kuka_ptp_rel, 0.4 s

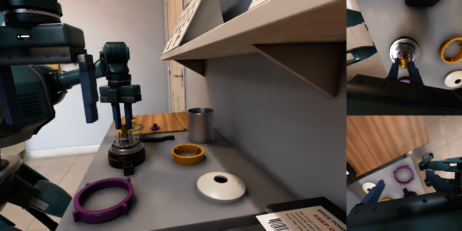R joints 155 77 -123 109 -66 115 135, 329 -394 222, -1 0 -100, -98 20 1, 110. L joints 102 -5 -86 78 -78 95 -32, 401 -114 116, 0 -1 -100, 90 -43 0, 25. Torso joints 267. Base. Camera 466 -706 286, 14 96 -25, 99 -16 -4

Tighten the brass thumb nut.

R: PTP_REL {A1 -0.02, A2 0.02, A3 -0.01, A4 -0.04, A5 -0.03, A6 -0.01, A7 -0.05}
L: PTP_REL {A1 -1.85, A2 -0.05, A3 2.15, A4 0.03, A5 -2.11, A6 1.61, A7 -44.82}
L: GRIP(0.3)
